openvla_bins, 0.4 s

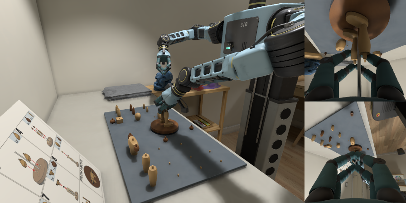R 67 -179 976, -2 93 -38, 100 0 -5, 0, tips 19 -5 129, 19 5 130, -19 5 130, -19 -5 130. L 40 27 759, -44 51 74, -75 25 -62, 15, tips 19 15 131, 19 -16 131, -19 -8 128, -19 8 128. Base. Camera 1165, -2 -94 -34

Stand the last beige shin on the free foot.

128 128 128 128 128 128 0 128 128 128 128 128 128 128 128 128 128 128 128 128 128 128 128 128 128 29 128 133 129 128 120 131 128 128 128 128 128 128 128 128 128
